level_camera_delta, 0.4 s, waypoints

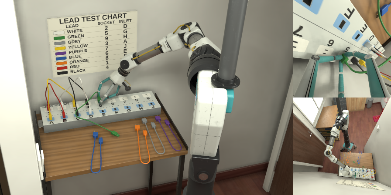R -204 1234 1809, -56 82 -3, -77 -54 -33, 13, tips 0 -5 193, 16 6 197, -16 4 198. Base. Camera 2116, 2 56 83, 100 -3 0

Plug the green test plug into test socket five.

R499503499500500500505t500497500i502501500m498501500 B500500500
